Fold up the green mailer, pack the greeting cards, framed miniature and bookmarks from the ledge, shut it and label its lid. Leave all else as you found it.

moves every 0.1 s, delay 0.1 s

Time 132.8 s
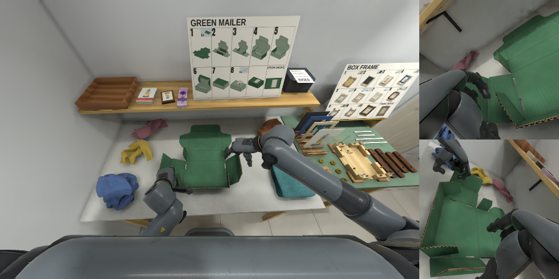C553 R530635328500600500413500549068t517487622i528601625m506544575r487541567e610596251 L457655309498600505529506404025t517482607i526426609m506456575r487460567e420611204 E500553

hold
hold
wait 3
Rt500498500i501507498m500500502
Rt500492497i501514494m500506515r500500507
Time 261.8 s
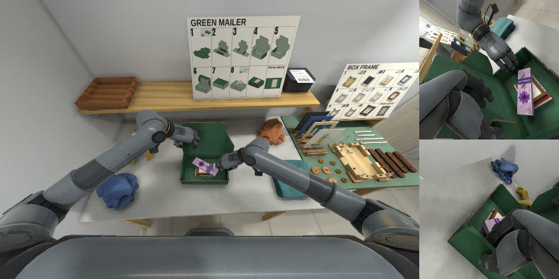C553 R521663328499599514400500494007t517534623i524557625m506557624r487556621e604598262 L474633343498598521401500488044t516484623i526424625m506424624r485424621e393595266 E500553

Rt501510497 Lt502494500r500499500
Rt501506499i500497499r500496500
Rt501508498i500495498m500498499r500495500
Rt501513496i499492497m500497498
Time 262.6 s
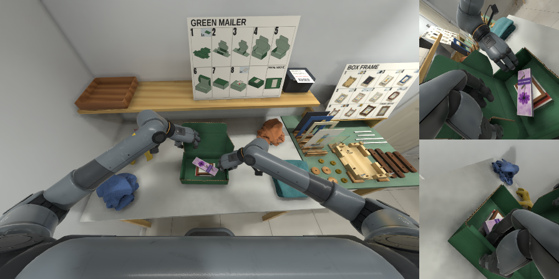C553 R521663328499599514400500492006t517534624i524556624m506555624r487553621e604598262 L474633342498598521401500489042t517482624i526424625m506424624r485423621e393596266 E500553

R499500499500496500500t501511497 L503500497500502500500
Ri500495499 L502500498500502500500
R499500500500499500500t501510497i500496499r500499500 Lt501497499
Rt501509498
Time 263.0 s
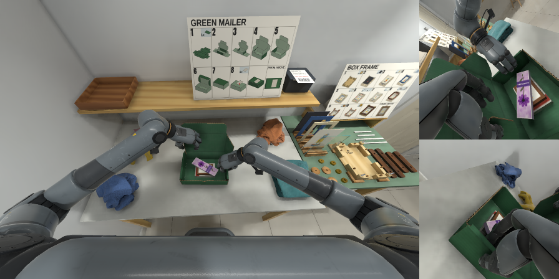C553 R520663328499599514401500488006t517534624i524556625m506556624r487553621e604598263 L475633341498598521400500492042t517482624i526424625m506424624r485424621e393595266 E500553

Rt501507498i500497499m500501500 Lt501498499
Rt500506498i500498499 L499499500t500499500i500499499m500498500r500498500
Rt500506498 L492489499500503500500t500506500i501493499m500493500r499493500
L485477498500505500500t500502500i500498500m500498500r500498500
Rt501510498i500496499m500499500 L484463495500502500500t500507500i501495500m500495500r500495500
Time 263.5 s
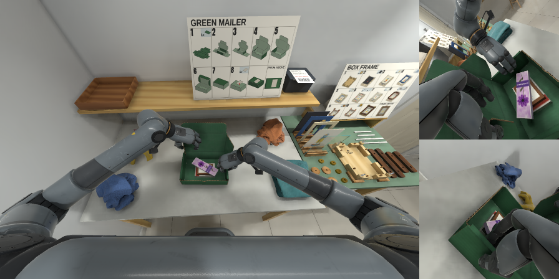C553 R520663328498599514401500488007t517533624i524557625m506556624r487553621e604598263 L473630341499598521400500495050t517486624i527420624m506420624r484419621e391593266 E500553

R500500499t501512496i500494498m500498499 L488455491500497500500t500504500i500499500m500499500r500499500
Rt501513496r500498499 L494457491500491499500t500508500i501493500m500493500r499493500
Rt501510497 L499466494500485498500t500501500i500499500m500498500r500499500
Ri500495498 L502477499499482497500t500502500i500497500m500496500r500497500
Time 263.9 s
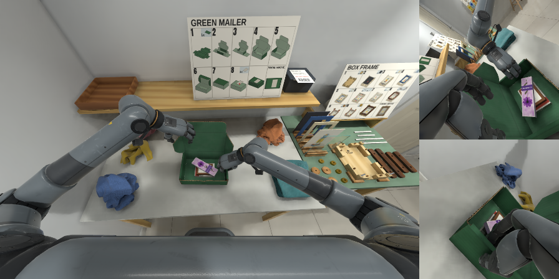C553 R520663328498599514401500488005t517535623i524557625m506556624r487553621e604598263 L469612338499598521401502487060t517492624i527415625m506415625r484415621e387588265 E500553

Rm500499500 L503486502500481496500t500499500i500501500m500501500r500500499
Rt500509497r500499499 L504489504500481496500
Rt500510497i500494498 L504490504500482496500t500498500i500502500m500502500r500502500
L505491504501482496500t500496500i500502500m500501500e508511499
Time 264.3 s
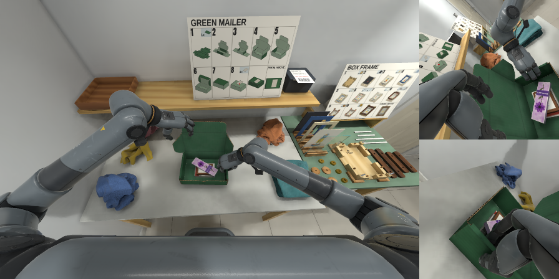C553 R520663327498599514401500488006t517535623i524557625m506556624r487553621e604598263 L470606339498598520409507460060t517491624i527416625m506415625r484415621e388590264 E500553

L504492504501482496500t499498500m500502500
L504491504500482496500t500496500i500502500r500503500
L504491505500482496500t500488499i499507499m500504499r500504500
L503491505501482496500t500497500i500503500m500504500
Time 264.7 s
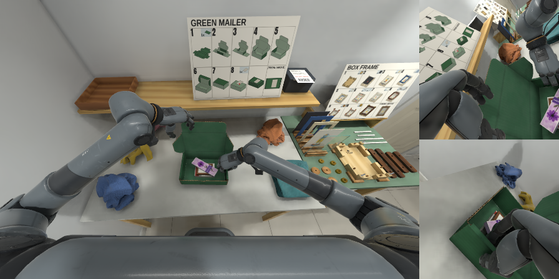C553 R520663328498599514401500488005t517535623i524557625m506556624r487553621e604598263 L472602341499598520424512436054t517488624i527418625m506417625r484418621e391594264 E500553

L503492504501482497500t500492499i500505500m500504500r500504500
L504491504500482497500t500502500i500501500m500501500r500502500
L505491505500481496500t500499500r500503500
L505493507501481496500t500495500i500504500m500502500
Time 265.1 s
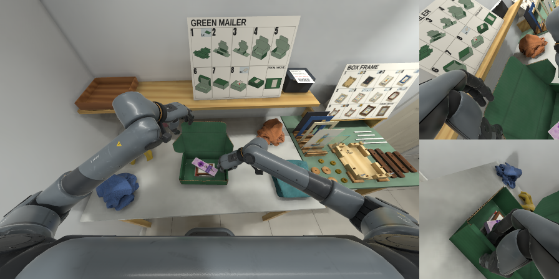C553 R520663328499599514401500488005t517535623i524557625m506556624r487553621e604598263 L474598343499598520445516418043t517481623i526423624m506421624r485422621e396597268 E500553

L506495508501482496500t500501500i500500501m500500501
L509498510500482496500t500496500i500503500m500502500
L511500512500482496500t500504500i500499500
L511501513500482497500m500502500
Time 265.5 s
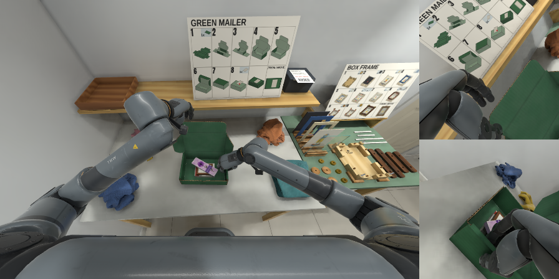C553 R520663328499599514401500488005t517535623i524557625m506556624r487553621e604598263 L477597347499598520471519406039t517479623i526425625m506422624r485423621e404600274 E500553

L511502514500482497500
L512503514501482496500
L512503513501483496500
L508501508501489498500
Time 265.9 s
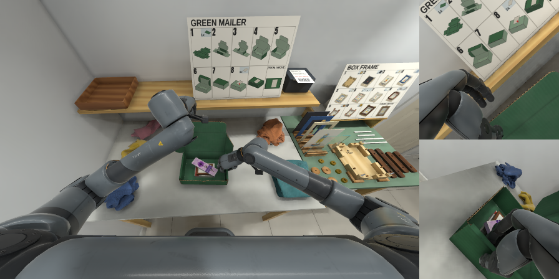C553 R520663327499599514401500488005t517535623i524557625m506556624r487553621e604598263 L482597353499598521498521402043t517483623i526424625m506424625r485423621e415602281 E500553

L504500503
L500500500500499500500
hold
hold
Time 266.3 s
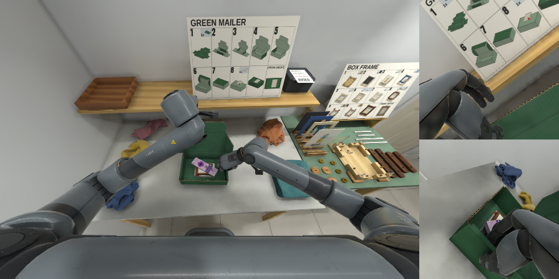C553 R520663328499599514401500488005t517535623i524557625m506556624r487553621e604598263 L483598354499598521506521402043t517483623i526424625m506424625r485423621e417602282 E500553

L501514501501502500500t500498500i500502500m500502500r500502500
L503527502502504500500t500496500r500505500
L503533502502504500500t501485498i499508499m500505499
L502530502502504500500t500497500i500503500m500504500
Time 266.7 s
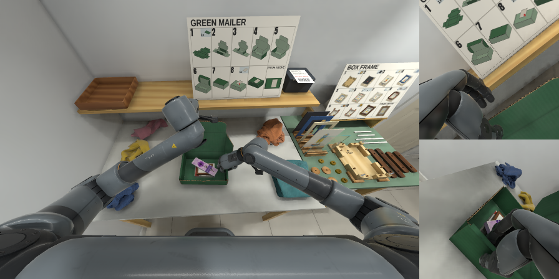C553 R520663327498599514401500488005t517535623i524557625m506556624r487553621e604598263 L484605355500597523502523403038t517480623i526426625m506425625r485427621e414605278 E500553

L501519501t500492499i500505499m500504499
Lt501484496i499511498m500507499
Lt500499500i500501500m500501500
Lt499506502i500498501m500500501r500503500
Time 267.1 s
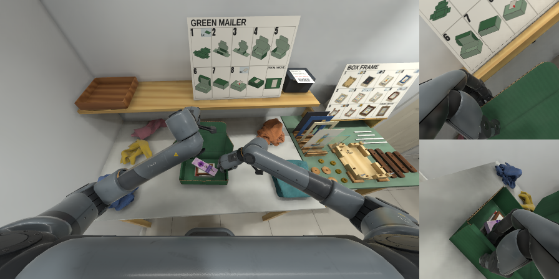C553 R520663327498599514401500488005t517535623i524557625m506556624r487553621e604598263 L484612355500597524499524403015t518465621i525436623m506432624r485428621e413606275 E500553

L500500500t499505503i500500502m500503501r500505500
Li500503501r500505500
Lt500496500i500505500m500505500r500505500
Lt500495500i499507500m500505500r500505500
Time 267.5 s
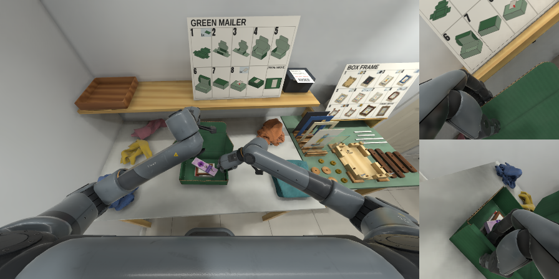C553 R520663327498599514401500488005t517535623i524557625m506556624r487553621e604598263 L484612355500597524499524403019t517471624i525435625m506435625r486433621e413606275 E500553

Rt501509497i500495499m500498499r500499500 Lm500505500r500505500
Lt500496500i499506500m500505500r500505500
Lt500496500i499507499m500505500r500505500
Lt500496500i499507500m500505500r500505500
